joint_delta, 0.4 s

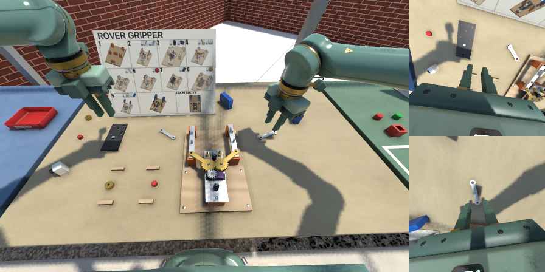R joints 113 47 -104 102 -114 99 -90, 515 -238 74, 0 1 -100, -92 -39 0, 28. L joints 133 51 -117 104 139 -100 79, 500 271 151, 0 0 -100, 1 -100 0, 21. Torso joints 245. Base. Camera 182 -2 432, 62 -1 -78, -2 -100 0

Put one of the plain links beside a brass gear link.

R458503490484479457513503
